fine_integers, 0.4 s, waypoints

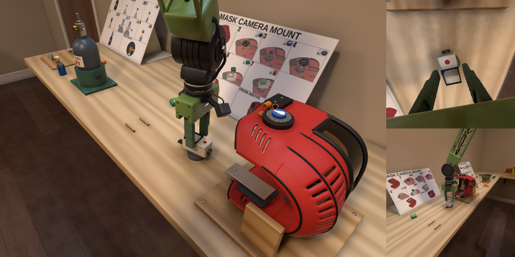R 861 -23 52, 1 0 -100, -98 20 0, 51. Camera 382 -217 462, 74 32 -59, 40 -92 1
86070,-2300,5168,-19836,24277,-5,5053

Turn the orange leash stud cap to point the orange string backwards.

86037,-2299,10134,-19994,24145,-6,5052
